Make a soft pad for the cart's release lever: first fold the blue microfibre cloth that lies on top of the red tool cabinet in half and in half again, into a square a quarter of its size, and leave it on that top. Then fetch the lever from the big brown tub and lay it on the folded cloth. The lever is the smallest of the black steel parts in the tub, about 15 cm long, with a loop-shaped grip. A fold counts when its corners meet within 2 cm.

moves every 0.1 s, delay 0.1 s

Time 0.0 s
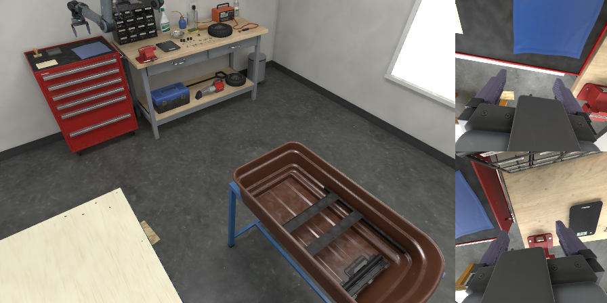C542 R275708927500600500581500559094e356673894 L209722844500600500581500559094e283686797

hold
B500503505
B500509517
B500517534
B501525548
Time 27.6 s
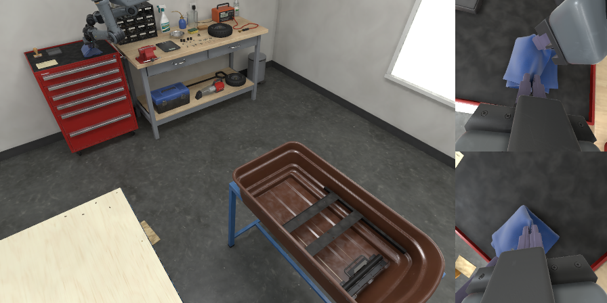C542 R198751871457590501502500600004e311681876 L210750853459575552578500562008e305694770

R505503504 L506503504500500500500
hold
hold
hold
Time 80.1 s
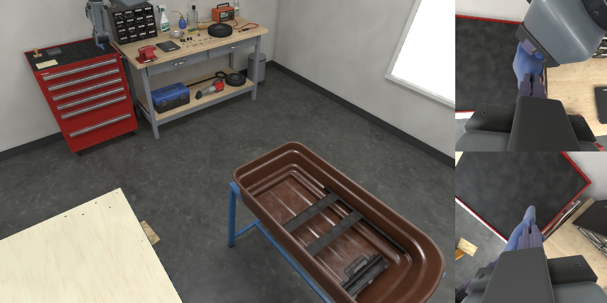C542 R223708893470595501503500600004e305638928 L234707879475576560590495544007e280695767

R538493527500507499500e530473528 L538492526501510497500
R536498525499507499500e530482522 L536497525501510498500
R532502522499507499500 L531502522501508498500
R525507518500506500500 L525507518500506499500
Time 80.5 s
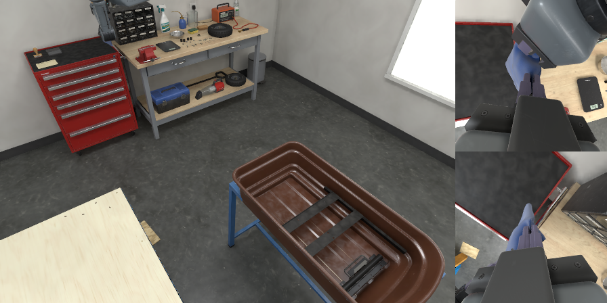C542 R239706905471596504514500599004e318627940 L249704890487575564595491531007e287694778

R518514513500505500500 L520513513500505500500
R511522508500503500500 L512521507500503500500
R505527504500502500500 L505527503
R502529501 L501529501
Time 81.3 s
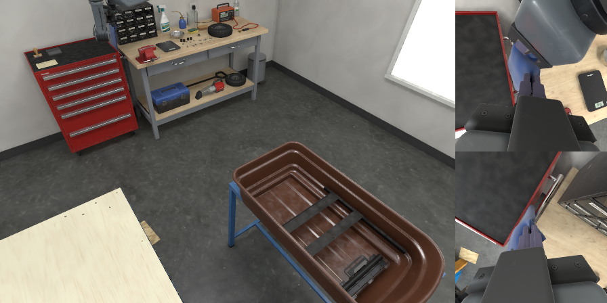C542 R246723910472596506520500598004e327635942 L256721895491576565596490525007e279694773

hold
hold
hold
hold
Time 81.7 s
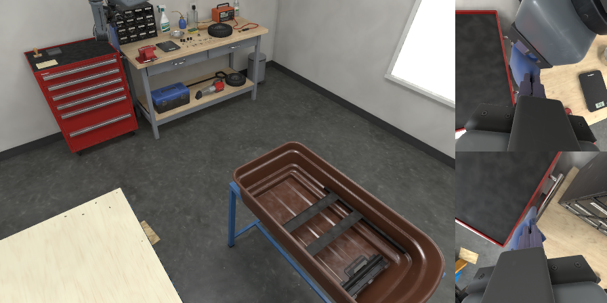C542 R246723910471596506520500598004e327636942 L256722895491576565596490525007e279694773

hold
L501499501
hold
L500499500
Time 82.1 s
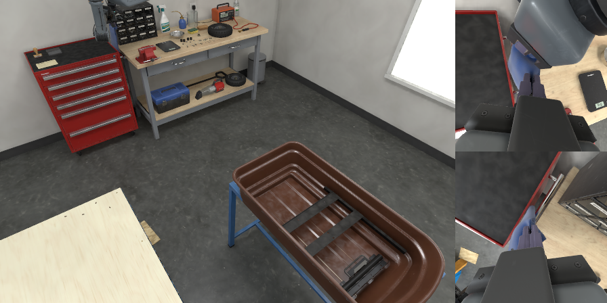C542 R246723910471596506520500598004e327636942 L256721895491576565596490525007e279694773

hold
hold
hold
hold
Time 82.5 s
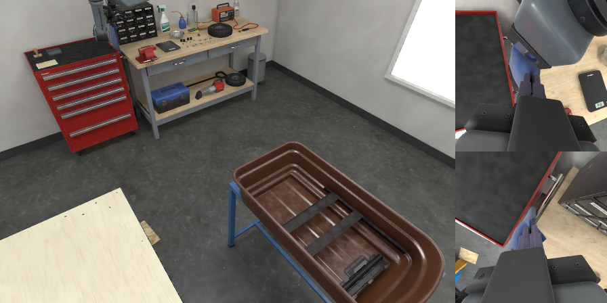C542 R246723910471596506520500598004e327636942 L256721895491576565596490525007e279694773

hold
hold
hold
hold
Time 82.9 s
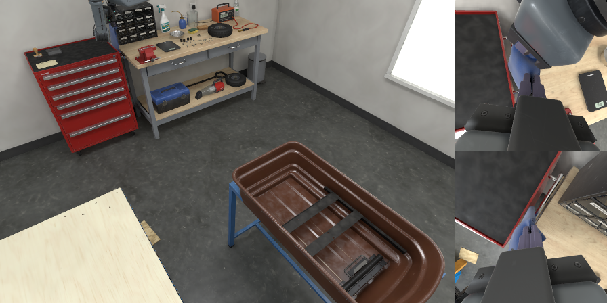C542 R246723910471596506520500598004e327636942 L256721895491576565596490525007e279694773

hold
hold
hold
hold
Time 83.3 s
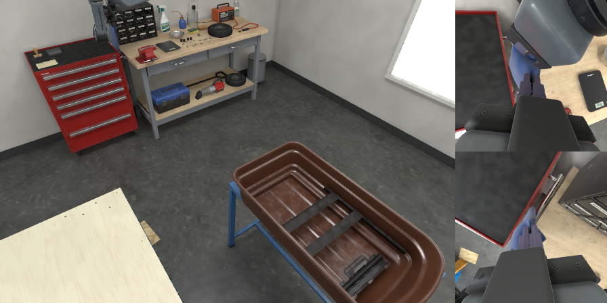C542 R246723910471596506520500598004e327636942 L256721895491576565596490525007e279694773

hold
hold
hold
R495501497500499500500 L495501497501500499500
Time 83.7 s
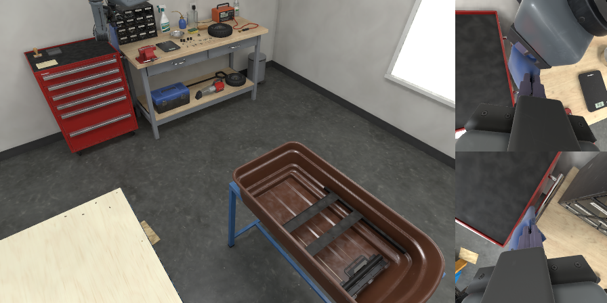C542 R246723910471596506520500598004e327636942 L256721895491576565596490525007e279694773

R489502492500498500500 L489501493501498499500
R482503486500496500500 L482502487501496498500
R476504483500495500500 L476504483501494497500
R473505481500495501500 L473506482501493497500
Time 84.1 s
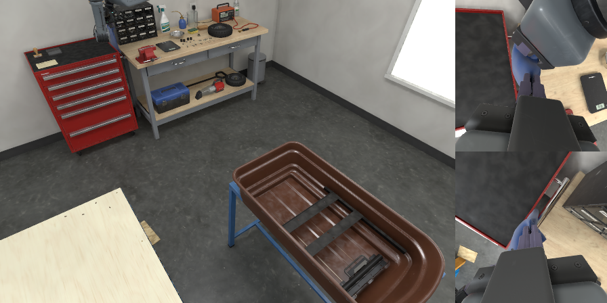C542 R240725906471596505516500599004e323637939 L250722891490575566595487529007e280694771

R473507481500494501500 L473507482502493497500
R475510481500494500500 L474509482502493497500
R475511481500495500500 L474511482501493497500
R475513482500495500500 L475513482501494498500
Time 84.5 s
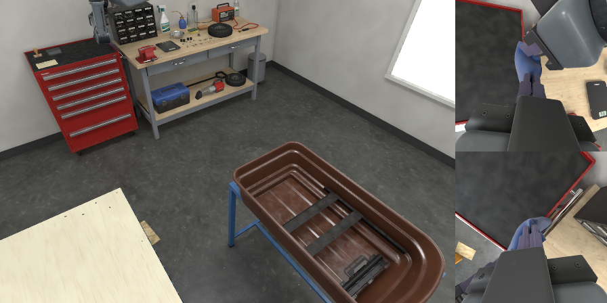C542 R228728897471596502507500600004e312640932 L239726883486574566590482539007e282695766

R476515483500495500500 L475515483501494498500
R477517483500496501500 L476518483500493499500
R478518484500496501500 L478519484500493500500
R479518484500496502500 L478519483500494500500
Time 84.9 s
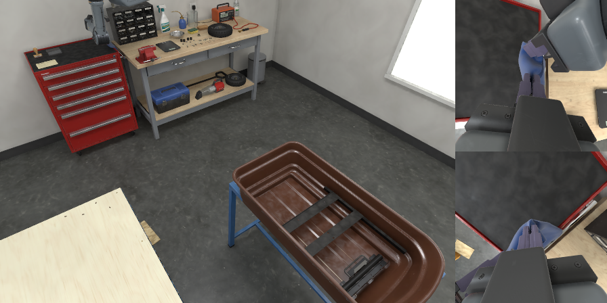C542 R219734890471596500501500600004e302643922 L229732876482573565586480546007e281695762

R478517483500497503500 L477517483500494500500
R477516482500498505500e485506478 L476516482500493500500
R476514481500499506500 L475515480500492500500
R474511479500498506500 L473513478500492500500
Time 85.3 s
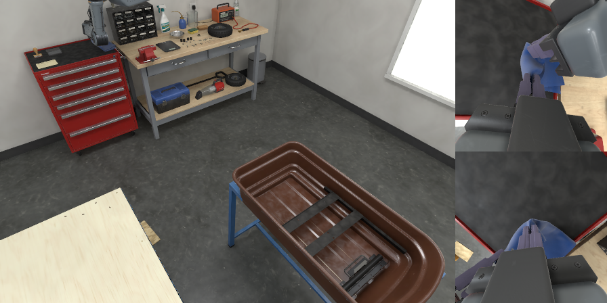C542 R208743881466594499497500600004e295647911 L218740867475573563581480556007e280695758

R472509477500497505500 L471510477500492500500
R470507476500497505500 L470508476500491500500
R471506476500497504500 L471506476500491500500
R478504481500497503500 L477505481500493500500
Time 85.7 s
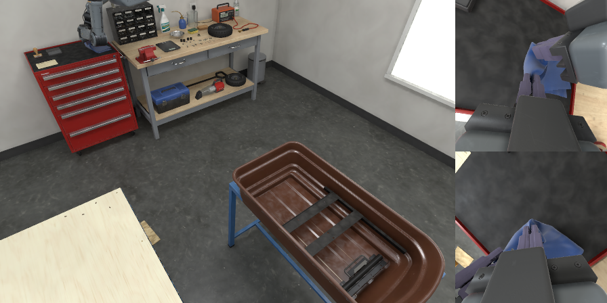C542 R195747871459591497493500600004e289650897 L205745856467573559573480566007e279694755

R485502488500498502500 L485503488500495500500
R493501496 L493501495
hold
R500500499
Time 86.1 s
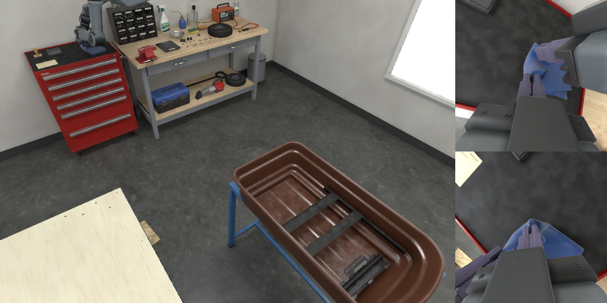C542 R190748866457590496491500600004e285650885 L199746852463573557569480570007e278694753

L500500500
R500499499 L499498499
R497491498500499500500 L497490498499499501500
R494480496 L494480495498498502500
R489468492501498499500 L489468492496497503500
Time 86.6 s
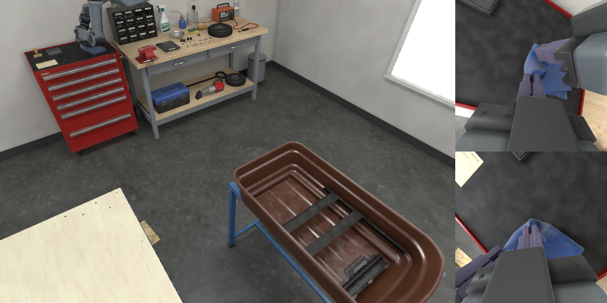C542 R190747866457590496491500600004e284650885 L199745851463573557569480570007e278694753

R486459489501497498500 L486458490495496504500
R485455487e487472494 L485454489495496504500
R487456489500498499500 L486456489495496504500
R488459489500497499500 L487458490496496504500
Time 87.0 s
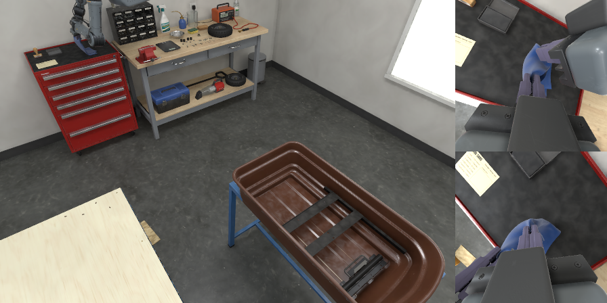C542 R184730861458591495488499599004e280640885 L193727847456575549565489575007e276693752

R489462489 L489460490496496504500
R492467490500498500500 L492466491496497503500
R495475494 L494475494496498503500
R501493500 L501493501498500502500
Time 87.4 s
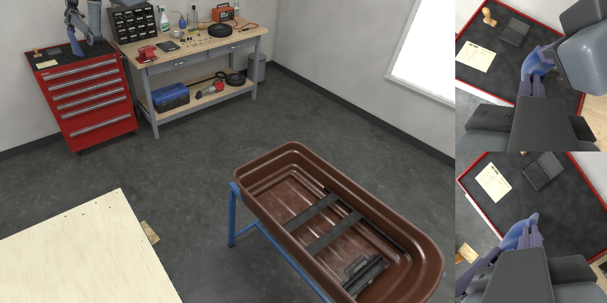C542 R179713856459591494485500599004e277631882 L189710842449575542562498579007e273693754

R509511505500501500500 L509511506499502501500
R520521513500502500500 L521521513500505500500
R526523519499503500500 L528523519500507500500e494496484
R530525522499503500500 L532525523500508500500e492496487
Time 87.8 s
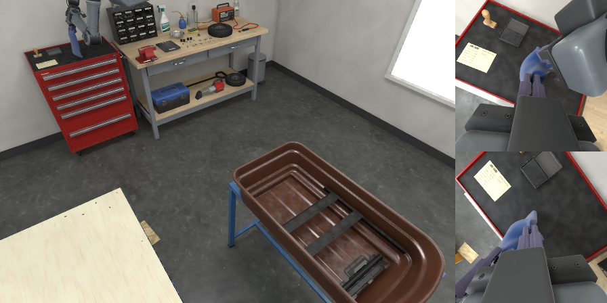C542 R183715859459591495486499599004e279633889 L193712845449575542564500577007e270692750

R531526522500503500500e521515536 L532526522500509500500e494497491
R530528521500504500500e521514530 L531528521500509500500
R528529520500504500500 L530530521500509500500
R527530520500504500500 L530531521500509500500
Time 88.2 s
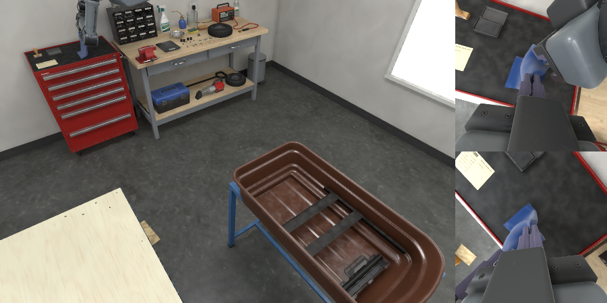C542 R196726869459591497492500600004e288640905 L206723855455575548573501568007e267690746

R527530520500504500500 L530530521501509500500
R526529520500504500500 L528530520501508499500
R525528519500504500500 L527530519501508498500
R525528518500504500500e518511513 L527530519502508497500
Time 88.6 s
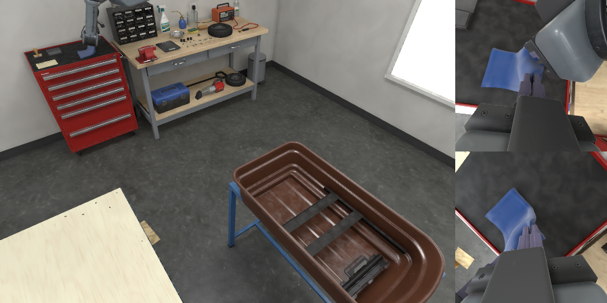C542 R208739878459591500498499600004e297648914 L219737864462575554582500558007e268691748

R524528517500504500500e517510511 L527530518502507496500
R523528517500504500500e517511509 L525529516502507496500
R521526515499504500500 L523528515502507497500
R514523510 L515525510501504499500
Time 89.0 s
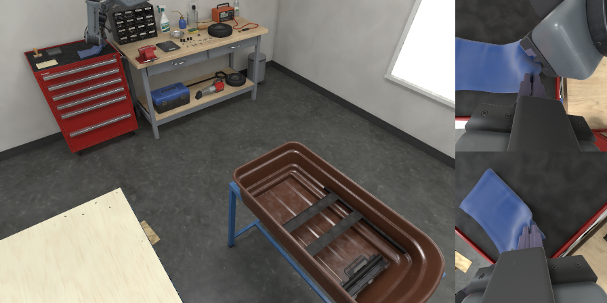C542 R219752886459591502504499600004e305653919 L231751873472575560587494548007e271693754

R506519504500501500500 L507521505499502501500
R499516499 L501518500498501503500
R496514498 L497516498498499504500
R497511497 L497513497498499504500
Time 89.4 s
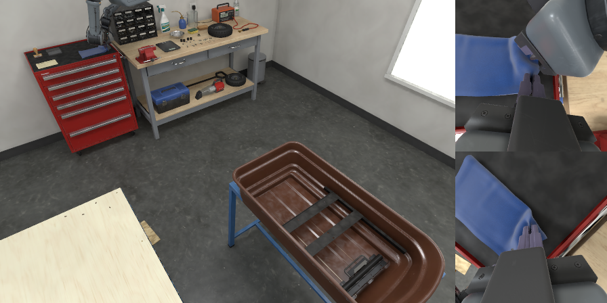C542 R222761888459591502506500600004e308657917 L235761875474575560589495545007e272693758

R498507499 L498508498499500503500
R498504499500499500500 L499504499
hold
hold
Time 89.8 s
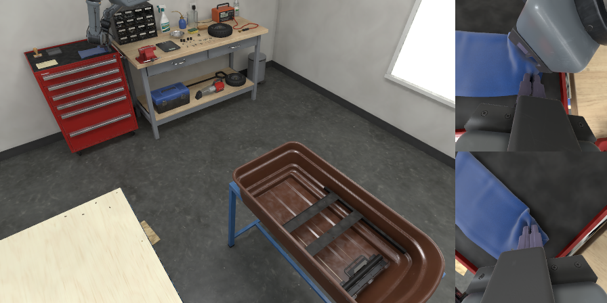C542 R221765888459591502505500600004e306659914 L234765875470575559589500545007e272693759

hold
R503500507
R505500514500501500518 L500500500500500500515
R504499512 L502500502
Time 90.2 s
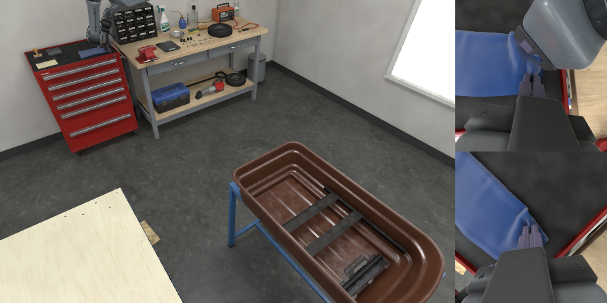C542 R222765890459591502505500600004e307659915 L234765874470575559589500545007e272693759

R501499506500500500534 L504500502500500500535
R500500506 L506500502
R500500506 L507500503
R500500504e499496501 L505500503
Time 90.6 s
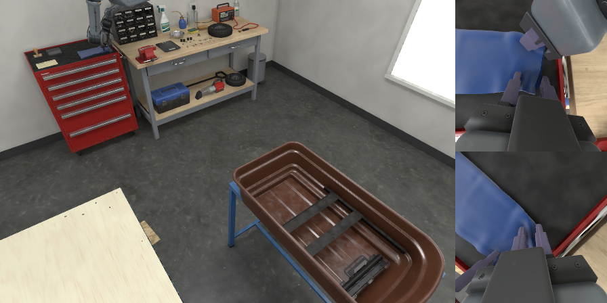C542 R223765893459591502505500600027e308658917 L236765876470575559589500545042e272694760

R500500503 L504500502
hold
R501500502 L502500500
L501500500
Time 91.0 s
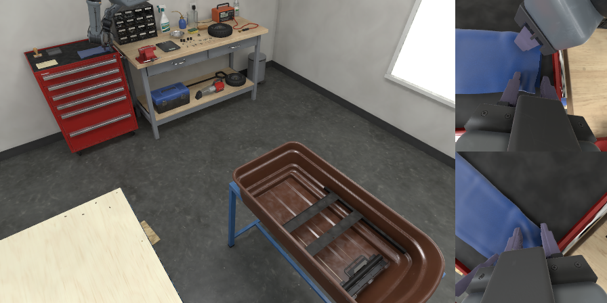C542 R223765894459591502505500600038e308657917 L237765876470575559589500545042e273693761

hold
hold
R500494500 L500494500
R500488500 L499488499
R500482500 L495483496499498500500
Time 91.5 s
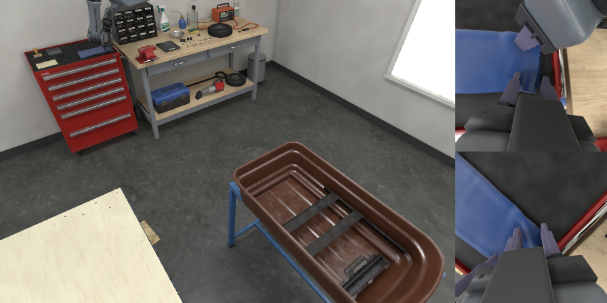C542 R223764894459591502505500600038e308657918 L237764876470575559589500545042e273694760

R503480498500501501500 L490480491498497499497
R506483496500502502500 L480484482498494498500
R508489494500503502500 L469490473497491498500
R509492493500503502500 L463494467497489498500
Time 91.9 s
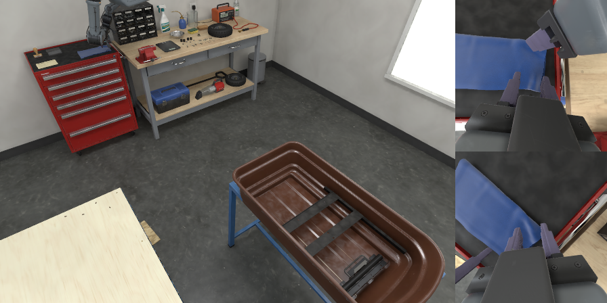C542 R224756894458591503507500600038e311654923 L232756872468577556587500550042e272693756

R510493493500503502500e507497507 L460496465496488497495
R510494493500503502500 L460496465496488497500
R509494494500503502500 L460496465496489497497e493497489
R510495493500503502500 L462496465496489497500
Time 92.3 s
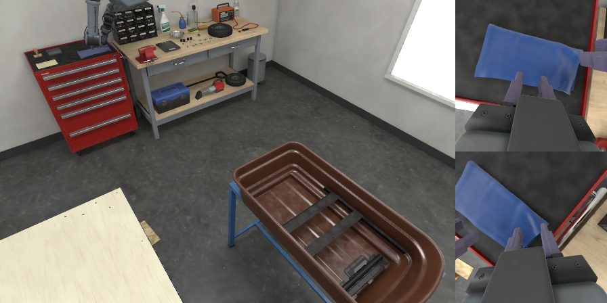C542 R228752891455589505512500599038e315653926 L216754856463581545577499564034e271692750

R510494494501503502500 L464496467496489497500
R508495495501502502500 L473498475497491498500
R505498497500501501500 L482499484498494499500
L491499492
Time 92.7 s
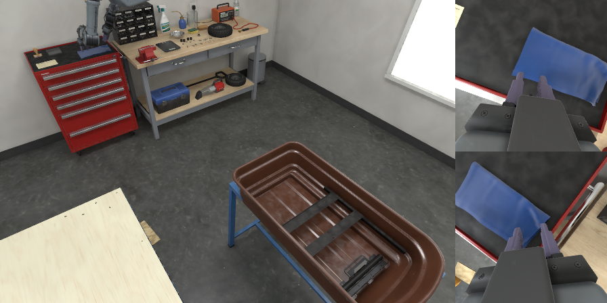C542 R233750888452588508516500599038e318654928 L201752842460585535566500575031e269691747

R500500499 L497499498
hold
L500500500
R500500499500501500500
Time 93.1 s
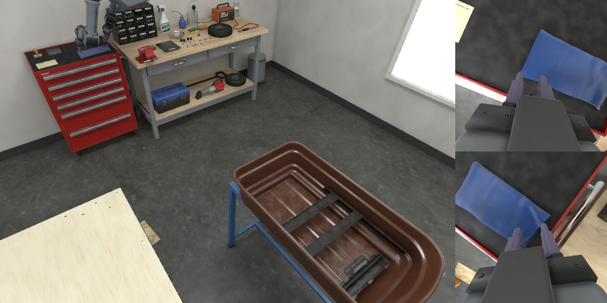C542 R233750888452588508516500599038e319654929 L199752840460585533564500577031e269691747

R501501496500505499500 L499501501
R501503491499508498500 L498503502500502500500
R501504487499512498500 L497505502500503500500
R501505484499515497500 L496505502500503500500
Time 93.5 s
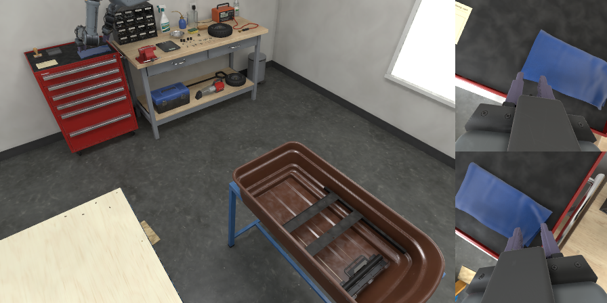C542 R234750885455589511525500597038e318656926 L198753840460585534565500576031e269691747

R502506482498516497500e489516478 L496506502500503499500
R502505482498517497500e490515477 L496506503500503499500
R502505484499516497500 L496506504500503500500
R502508484499515497500 L496507503500503500500
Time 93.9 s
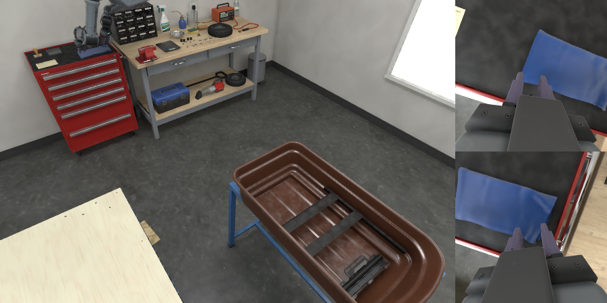C542 R234753877463591519548501587038e314663917 L196755842462585536569500573031e267691749

R501514490499511497500 L498512501500503500500
R499519496500506498500 L499516501
R499520500 L500517501
R500518500 L500516500
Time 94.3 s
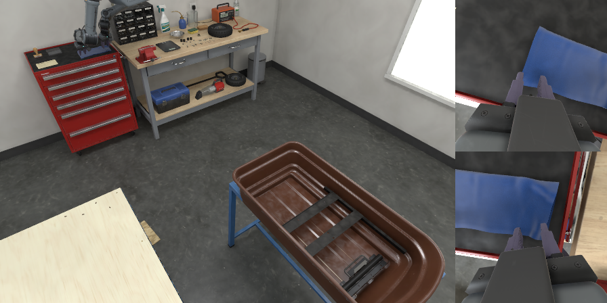C542 R235760873469592523560500580038e312669908 L195761842463585537571500570031e266690751

R500514500 L500513500
R500510499 L500509500
R500505500 L500505500
L500501500500500500497
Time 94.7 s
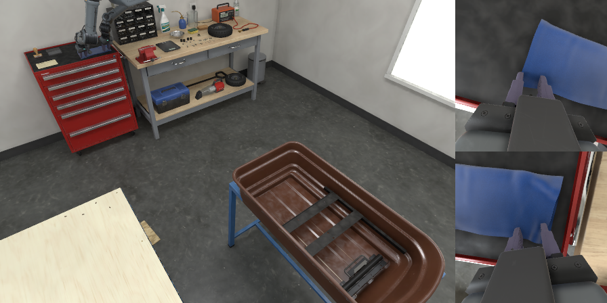C542 R235765874469592524560500580038e311670905 L195766842463585537571500570031e265691753

R500500500500500500497 L500500500500500500496
L500501500500500500509
hold
R500500500500500500508 L500500500500500500490
L500500500500500500503
